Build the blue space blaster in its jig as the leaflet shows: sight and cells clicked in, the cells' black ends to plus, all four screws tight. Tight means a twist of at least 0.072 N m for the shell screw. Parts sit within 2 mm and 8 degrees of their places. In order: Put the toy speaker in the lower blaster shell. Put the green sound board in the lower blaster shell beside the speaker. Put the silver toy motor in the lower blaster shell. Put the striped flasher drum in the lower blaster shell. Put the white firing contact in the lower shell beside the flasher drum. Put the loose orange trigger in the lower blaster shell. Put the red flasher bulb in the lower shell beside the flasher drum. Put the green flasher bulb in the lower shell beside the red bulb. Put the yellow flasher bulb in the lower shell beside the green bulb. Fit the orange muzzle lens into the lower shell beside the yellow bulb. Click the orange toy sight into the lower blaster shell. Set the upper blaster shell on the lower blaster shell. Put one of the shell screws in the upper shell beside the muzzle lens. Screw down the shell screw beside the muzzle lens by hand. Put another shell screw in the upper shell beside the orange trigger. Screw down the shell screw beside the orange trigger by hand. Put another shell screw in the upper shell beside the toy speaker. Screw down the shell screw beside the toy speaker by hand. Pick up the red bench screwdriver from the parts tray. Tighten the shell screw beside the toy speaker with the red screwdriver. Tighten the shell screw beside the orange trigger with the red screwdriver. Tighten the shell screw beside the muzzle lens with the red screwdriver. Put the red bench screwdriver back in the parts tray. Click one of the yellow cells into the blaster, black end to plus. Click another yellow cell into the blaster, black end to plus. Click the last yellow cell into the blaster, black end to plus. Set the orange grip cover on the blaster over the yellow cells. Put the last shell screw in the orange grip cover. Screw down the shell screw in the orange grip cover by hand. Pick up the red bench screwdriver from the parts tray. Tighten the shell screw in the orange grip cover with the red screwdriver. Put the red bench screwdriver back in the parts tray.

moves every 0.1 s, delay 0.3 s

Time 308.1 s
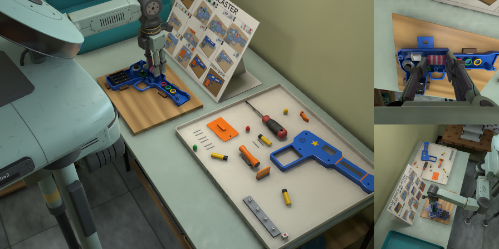C545 R467725556500600501567501426042e391671509

R500504500
R500504500
R500503500
R500502500
hold
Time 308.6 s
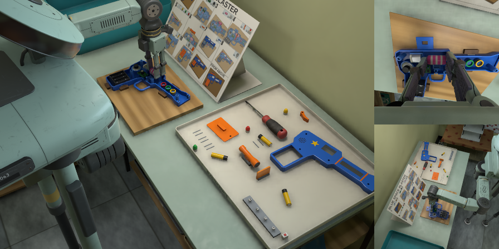C545 R467727556500600501567501426042e390672509

hold
R500501500500500500514
R500501500500500500504
R500497500
R500489500
R500483500
R500482500
